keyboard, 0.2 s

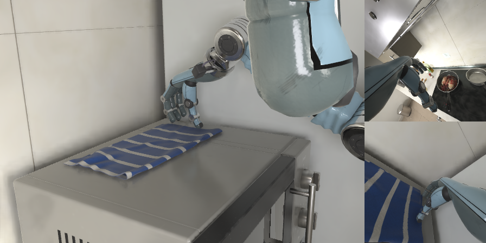R 3 225 832, 8 100 5, -63 1 78, 68, tips 16 46 128, 24 130 127, 7 131 127, -11 131 123, -28 132 106. L -43 4 56, 0 100 0, 97 0 22, 108, tips 16 -23 126, 25 -155 127, 7 -155 127, -11 -156 122, -28 -156 103. Camera 1523, -1 27 96, 100 2 0

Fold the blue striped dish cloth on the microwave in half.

R> f5 x3 thumb 0 1 0 middle 0 -1 0
